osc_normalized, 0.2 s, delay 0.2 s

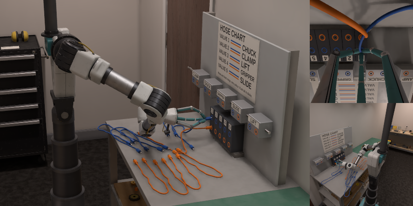R 662 -64 102, 98 -1 -18, 10 86 49, 4, tips 0 -10 200, 8 5 200, -6 3 200. Base. Camera -233 -2191 1025, 28 90 -34, 96 -29 1

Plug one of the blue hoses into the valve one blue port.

[0.045, -0.016, 0.011, 0.000, 0.000, 0.000, 1.00, 0.000, 0.042, -0.009, -0.030, -0.020, -0.015, -0.002, 0.009, 0.004, 0.000, 0.000, 0.000]
